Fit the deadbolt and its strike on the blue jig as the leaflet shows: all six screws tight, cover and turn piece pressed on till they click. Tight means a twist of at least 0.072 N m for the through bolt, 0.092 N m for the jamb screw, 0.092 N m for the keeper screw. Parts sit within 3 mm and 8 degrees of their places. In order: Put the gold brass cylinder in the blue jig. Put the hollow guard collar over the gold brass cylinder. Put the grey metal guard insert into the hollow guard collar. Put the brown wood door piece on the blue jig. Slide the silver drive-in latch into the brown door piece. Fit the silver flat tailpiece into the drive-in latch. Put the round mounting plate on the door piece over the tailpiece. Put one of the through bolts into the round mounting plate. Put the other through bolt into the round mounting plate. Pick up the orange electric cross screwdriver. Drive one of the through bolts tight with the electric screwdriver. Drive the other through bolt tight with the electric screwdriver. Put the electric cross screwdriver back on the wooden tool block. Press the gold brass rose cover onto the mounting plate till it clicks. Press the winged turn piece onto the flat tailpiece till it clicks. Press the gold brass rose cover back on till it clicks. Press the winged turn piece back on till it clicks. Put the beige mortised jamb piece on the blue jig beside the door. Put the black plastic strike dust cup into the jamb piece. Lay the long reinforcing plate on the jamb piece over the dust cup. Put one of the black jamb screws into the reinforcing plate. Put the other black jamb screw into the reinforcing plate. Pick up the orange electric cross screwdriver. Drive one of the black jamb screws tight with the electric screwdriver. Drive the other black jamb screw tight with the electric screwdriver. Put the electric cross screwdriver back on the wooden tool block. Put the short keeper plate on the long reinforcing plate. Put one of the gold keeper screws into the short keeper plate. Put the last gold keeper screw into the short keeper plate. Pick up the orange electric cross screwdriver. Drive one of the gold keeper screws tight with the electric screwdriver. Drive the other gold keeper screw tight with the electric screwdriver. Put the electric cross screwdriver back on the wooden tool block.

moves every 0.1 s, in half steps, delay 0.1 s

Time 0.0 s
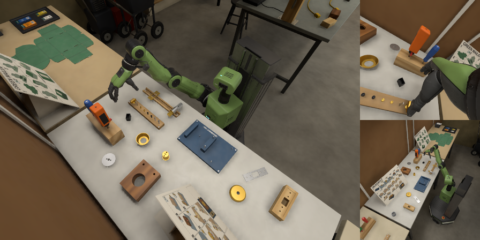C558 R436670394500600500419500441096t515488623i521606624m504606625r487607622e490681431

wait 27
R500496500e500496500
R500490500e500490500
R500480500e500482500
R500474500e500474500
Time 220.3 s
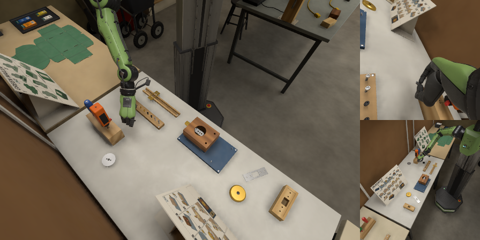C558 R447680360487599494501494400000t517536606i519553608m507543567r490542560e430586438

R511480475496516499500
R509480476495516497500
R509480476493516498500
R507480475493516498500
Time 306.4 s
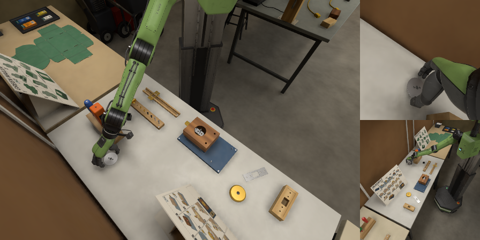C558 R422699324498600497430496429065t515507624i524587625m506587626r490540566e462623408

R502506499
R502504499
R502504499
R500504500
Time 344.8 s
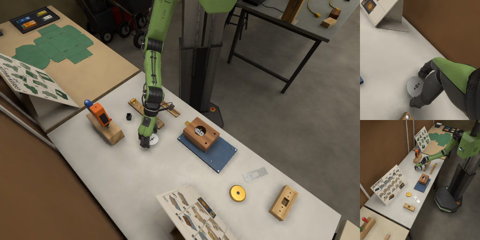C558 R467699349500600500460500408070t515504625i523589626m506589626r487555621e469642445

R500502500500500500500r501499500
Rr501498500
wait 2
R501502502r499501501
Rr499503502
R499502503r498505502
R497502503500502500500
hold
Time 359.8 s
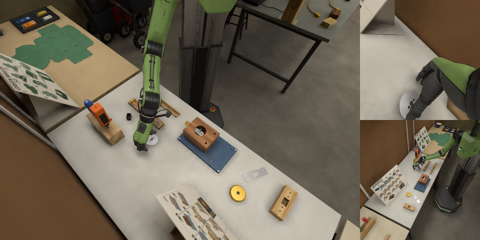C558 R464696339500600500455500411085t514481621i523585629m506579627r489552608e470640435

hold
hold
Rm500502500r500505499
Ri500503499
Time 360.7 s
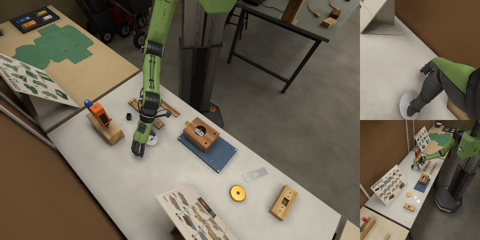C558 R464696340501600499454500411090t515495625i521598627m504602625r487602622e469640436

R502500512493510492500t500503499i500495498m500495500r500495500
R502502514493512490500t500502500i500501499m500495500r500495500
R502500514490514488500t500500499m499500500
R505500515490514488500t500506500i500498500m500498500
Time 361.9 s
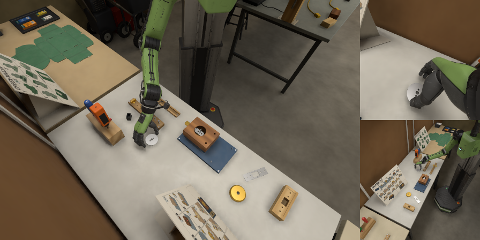C558 R467695348521595479432499427070t515505624i521589625m504590625r487590622e465641450

R505500509496506493500
hold
hold
hold
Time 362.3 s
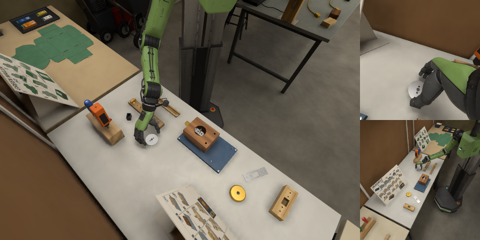C558 R468695349525594476429500429070t515505624i521589625m504590625r487590622e464641452

Rr500493500
Rr498495501
Rr498493500
Rr498493500
Rr499493500
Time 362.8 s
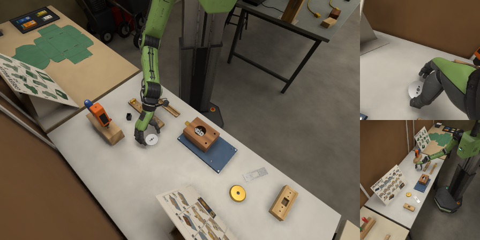C558 R468695349524594476429500429070t515505624i521589625m504590625r486584622e464641452

Rr499494499
Rr500494499
Rr501494499
hold
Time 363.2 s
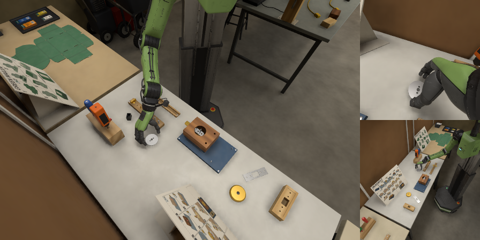C558 R468695349524594476430500429070t515504624i521589625m504590625r485575621e464641452

Rr501496500
Rr500496500
Rr500496500
Rr500496500
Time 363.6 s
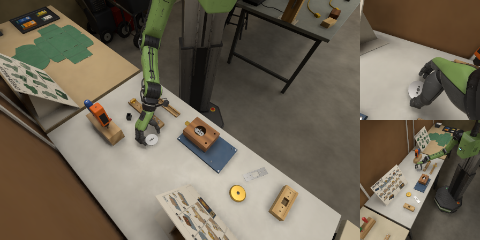C558 R468695349525594476430500429070t515504624i521589625m504590625r486569621e464641452

Rr501496500
Rr501496500
Rr501495499
Rr500495499
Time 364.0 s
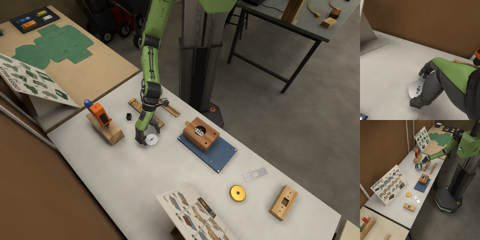C558 R468695349525594476430500429070t515504624i521589625m504590625r486565621e464641452

Rr500495499
Rr501496499
Rr501496499
Rr501496499
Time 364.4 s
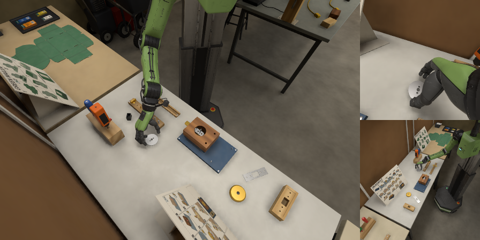C558 R468695349524594476430500429070t515504624i521589625m504590625r487558620e464641452

Rr500496499
Rr500496499
Rr501496499
Rr501496499
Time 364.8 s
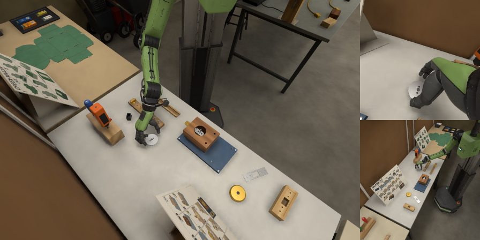C558 R468695349524594476430500429070t515504624i521589625m504590625r487553618e464641452

Rr501496499
Rr500497499
Rr500498499
R500502500
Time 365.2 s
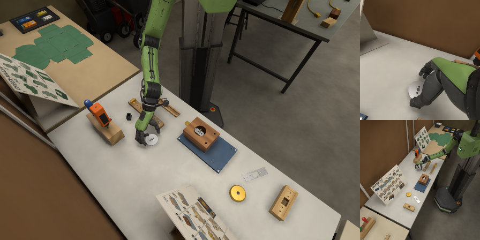C558 R468695349524594476430500429070t515504624i521589625m504590625r488549617e464641452

R499504503
R499506503
R499508503
R500510500500498500500
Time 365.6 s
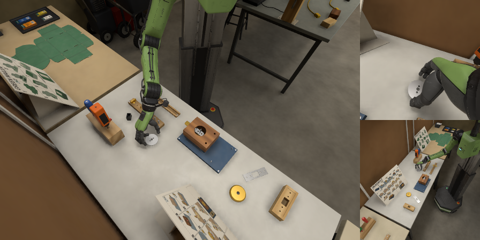C558 R467696349525594476430500429070t515504624i521589625m504590625r488548617e464641452

R500510500
R500508500
R502508499
R502506499
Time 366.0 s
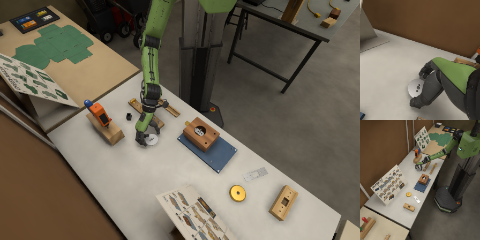C558 R468698349525594476430500428070t515504624i521589625m504590625r488548617e465641452

hold
hold
Rr500500501
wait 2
R500502500
Rr500501501
Rr500502501
hold
R501504502r499503501
Rr499504501
R499504503
R498506501r499503502
R498506501r500502502
R498508501r500501502
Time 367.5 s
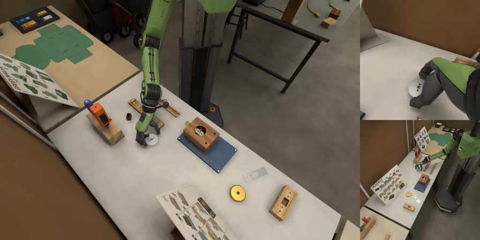C558 R468698349525594476430500428070t515504624i521589625m504590625r488548616e465641451

R498508501500498500500r500501501
R499510503
R499510503
R499510503
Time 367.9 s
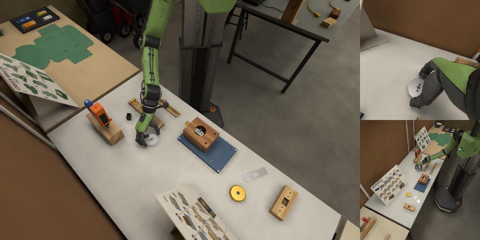C558 R467699349525594476431500428070t515504624i521589625m504590625r489546615e465641451

R499510503
R499510503r500502502
R497510505
hold
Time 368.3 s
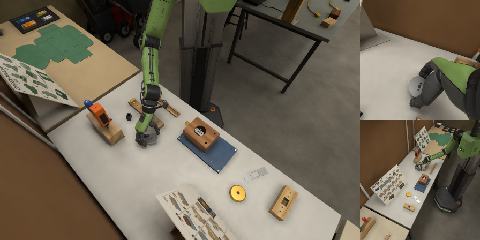C558 R467699349524594476431499428070t515504624i521589625m504589625r489545614e465641451

R497510505
hold
hold
R501510502
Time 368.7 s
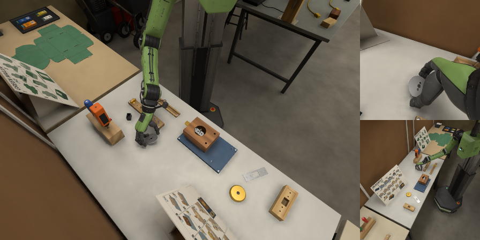C558 R467699350524594476431499428070t515504624i521589625m505589625r489545614e464641452

hold
hold
R501510504500498500500r499504502
R501512504500496500500
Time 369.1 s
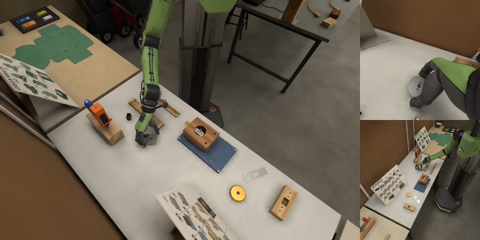C558 R467699350524594475431499427070t515504624i521589625m505589625r489545614e464641452

R501512504499496503500
R501512504499494503500m499499500
hold
hold
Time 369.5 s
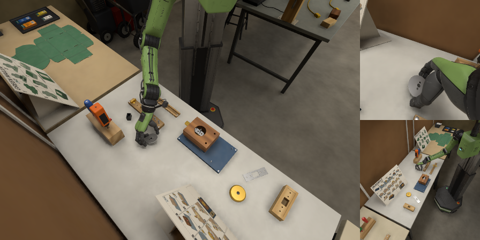C558 R466700350523594475434496425070t515504624i521589625m504589625r489545613e464641453

Rr500503503
hold
hold
R503510501
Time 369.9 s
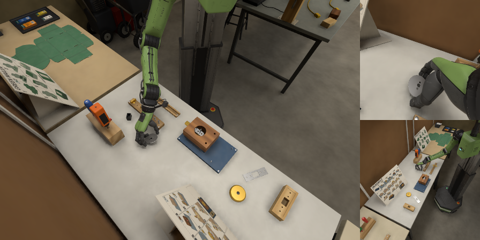C558 R466700350523594475434496425070t515504624i521589625m504589625r489545613e464641453

Rr499504503
Ri500494500m500495500r500502501
Ri500493500m500496501
Ri500493500
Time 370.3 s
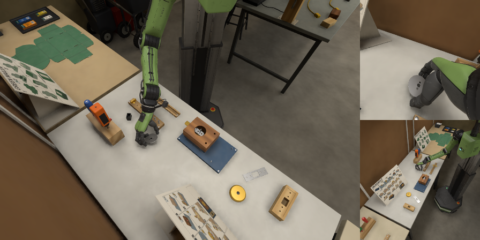C558 R466700350523594475434496425068t515504624i521586625m504588625r489544613e464641453

Ri500494500
Ri500494500m499500500
Ri500493500
Ri500493499
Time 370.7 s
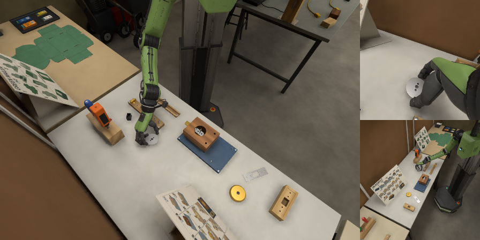C558 R466700350523594475434496425063t515504624i521578626m504587625r489544612e464641453

Ri500494499r499501502
Ri500494499r500501502
Ri500497500m500501500r500501501
hold
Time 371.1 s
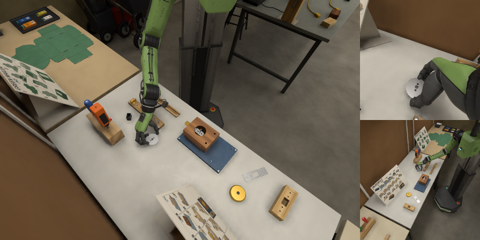C558 R466700350523594475434496425061t515504624i521573625m504587625r489543612e464641453

Ri500498501
Ri499499501
Ri499500501m500498501r500502502
R503504503i498502500
R501496504504502501500i499504500m500498500
R500492500505502503500i499503499
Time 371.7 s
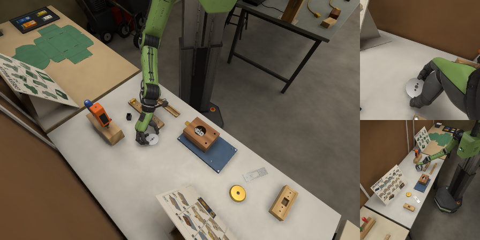C558 R466699350523594476434497425061t515504624i520575626m504586625r489545614e464641453

R501488497503500503500i500503499
R503488497504496507500i501500500
R504492499505492509500i501499500
R505494496507488510500i501498500
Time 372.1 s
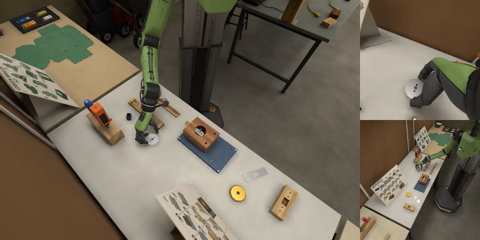C558 R467697350520596479436497423062t515504624i521577625m504586625r489546614e464641452

R505496496508486512500
R507496496508486512500
R507498496508486512500
R505496496508486512500
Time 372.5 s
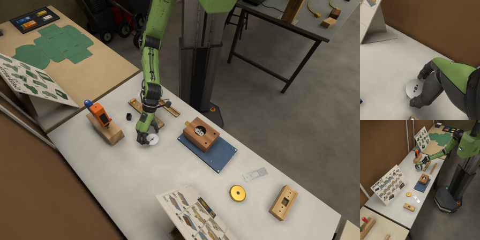C558 R467696349513598486444496417061t515504624i521575625m504586625r489546614e465641450

R506496498508486512500
R505494496508486512500
R505494496508486512500
R505494496508486512500
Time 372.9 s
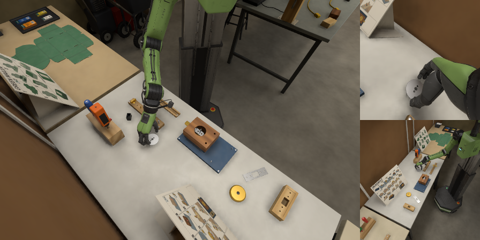C558 R468695349506600493454496412061t515504624i521575625m504586625r489546614e467641447

R504496499507488510500
R503496497507490508500
R503496497504492507500
hold
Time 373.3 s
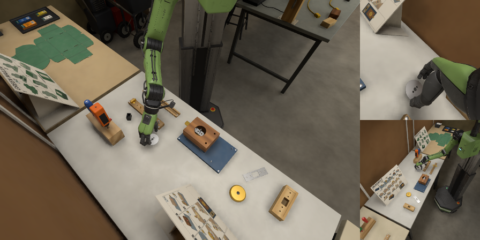C558 R468695349500600498460498408061t515504624i521575625m504586625r489546614e468641446

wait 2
Ri500501501m500499500
Rt500496500i499508502m500489498r500498497
Rt500492500i497518501m501467479r501491484
Rt500488500i495525499m502462461r501490467
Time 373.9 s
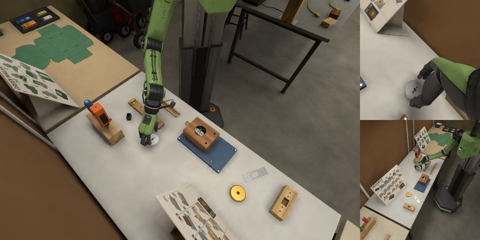C558 R468695349499600498461498408062t515502624i521581627m504578623r489544612e468642446

Ri495518498m502474457r501496464
Rt500492498i497509498m501490472r500503473
Ri499505499r500503487
Rm500500496
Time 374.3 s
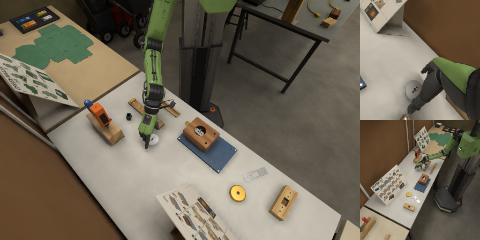C558 R468695349499600498461498408067t515490624i515602625m506544577r490538571e468642446

Rt500498500r500501497
hold
hold
hold
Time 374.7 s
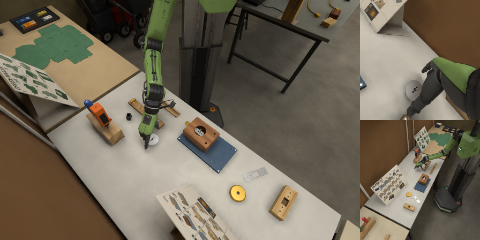C558 R468695349499600498461498408072t515488623i515606623m506544575r490540567e468642446

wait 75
R500504500500500500500t500512501i500486502
R500508500t500516501i500482498
R501512502t500514498
R501510502500498500500
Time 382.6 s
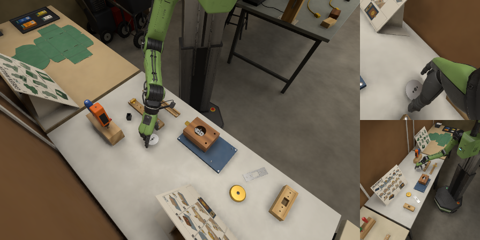C558 R468696349500600498461498408051t515501624i516589624m506544575r490540567e468642446

R501510502t500504498i500499500
R500510500t500506501i500494500m500500498r500501499
R500510500t500500501i500500499m500500499
R500510500500498500500t500501501i500499500
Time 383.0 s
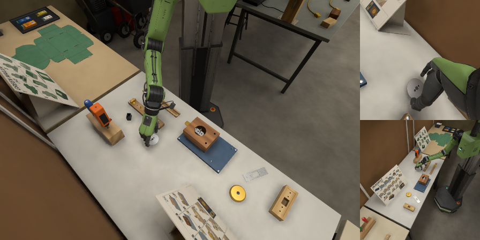C558 R468698349500600498462498407041t515508623i516584622m506544574r490540566e469642446

R500510500t500505501i500495500m500500499r500500499
R498510501t500512500i500488499m500500497r500500497
hold
R500502500t500503500i500498500m500500497r500500497
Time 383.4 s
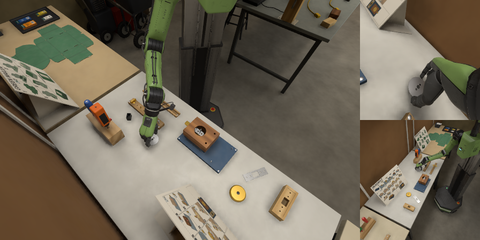C558 R468700349500600498463498407034t515512624i515579621m506544572r490541564e469642446

Rm500500497r500500497
Rt500503500i500498500m500500497
Rt501505499i501496499m500500497r500500497
Rt501506499i501495499m500500497
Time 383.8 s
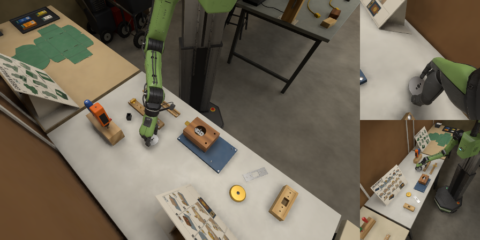C558 R468700349500600498463498407034t515513623i515579621m506544567r490541559e469642446

Rt500507499i501494499m500500497r500501497
Rt500508499m501500497
Rt500507499m500501498
Rt500506500i500495500r500501499
R500500500t500502500i500498500m500500501r499500500
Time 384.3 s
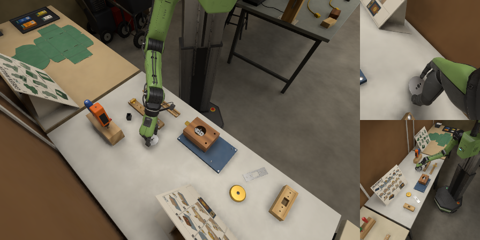C558 R468700349500600498463498407034t515513623i515579621m506545564r490542557e469642446

R500496500t500499500i500500501r500500501
R498494501t500498501i500502504m500499501r500499501
R497492499500502500500t500497501
R500494500t500496501i500506504m500500502r500499502
Rt500497500i500505501m500500503r500499503
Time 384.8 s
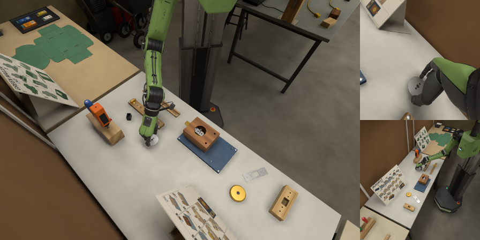C558 R468699349500600498462498407037t515510624i515582625m506544565r490541558e469642446

Rt500495500i500506500m500500506r500499505
Rt500494500i500505499m500500506r500500505
Rt500496500i500502497m500500506r500500505
Rt500502494i500497492
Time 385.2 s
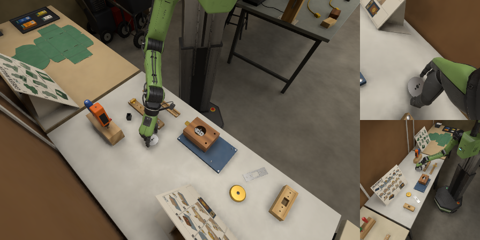C558 R468698349500600498462498407047t515505624i515589625m506544572r490540563e469642446

Rt500504492i500496492
Rt500504493i500496493
Rt500504492i500497494
Rt500507498i500494499m500500499
